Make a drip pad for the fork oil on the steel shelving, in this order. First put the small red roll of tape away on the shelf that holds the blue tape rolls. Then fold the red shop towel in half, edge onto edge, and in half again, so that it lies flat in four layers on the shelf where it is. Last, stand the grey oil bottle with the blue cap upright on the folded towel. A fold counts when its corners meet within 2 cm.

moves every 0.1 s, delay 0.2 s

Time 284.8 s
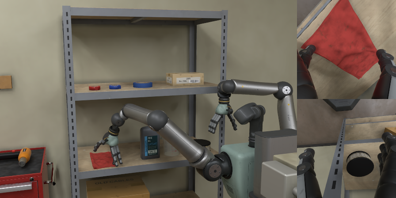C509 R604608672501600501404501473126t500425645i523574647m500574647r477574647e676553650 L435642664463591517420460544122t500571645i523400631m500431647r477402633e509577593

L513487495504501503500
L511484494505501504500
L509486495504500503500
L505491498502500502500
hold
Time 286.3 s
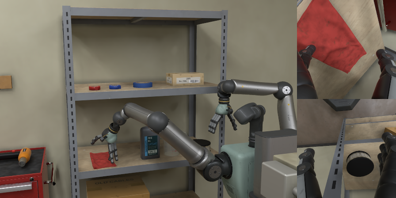C509 R604609672501600501404501473126t500425645i523574647m500574647r477574647e676553650 L426635669449582526428443539122t500571645i523400631m500431647r477402633e508579590

L477502509
L478504508501500501500
L486508505
L495510502
L500505499
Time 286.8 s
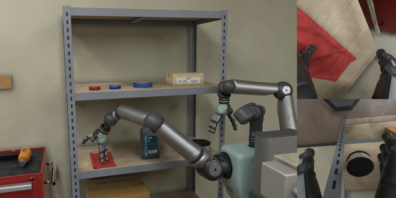C509 R604609672501600501404501473126t500425645i523574647m500574647r477574647e677553650 L414637674448581527429442539122t500571645i523400631m500431647r477402633e505581600

hold
hold
hold
L503500494
L505500488
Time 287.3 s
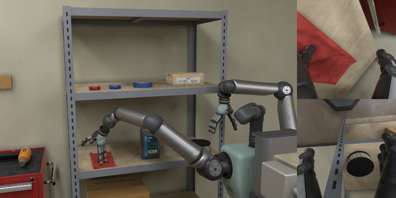C509 R604609672501600501404501473126t500425645i523574647m500574647r477574647e677553650 L413639674448581527429442539122t500571645i523400631m500431647r477402633e504583601

L506500483
L506500482
L506500483
L505499486
L503496491
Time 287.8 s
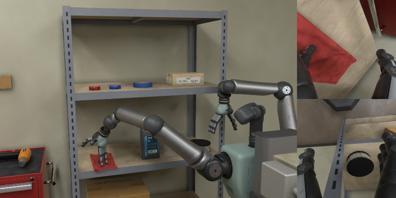C509 R604608671501600501404501473126t500425645i523574647m500574647r477574647e676553650 L416639667448581527429442539122t500571645i523400631m500431647r477402633e505583592

L502492496500500502500
L502488499
L502488499501500501500
L501492499
hold
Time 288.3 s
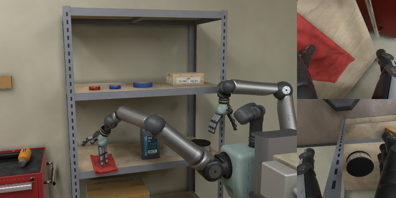C509 R604609672501600501404501473126t500425645i523574647m500574647r477574647e676553650 L416636665447580527430440539122t500571645i523400631m500431647r477402633e506582590

hold
hold
L504498498502498500500t500498500i500498498m500501500
L507497496505496499500t500495500m500505500
L510497494508493497500t500492500m500508500
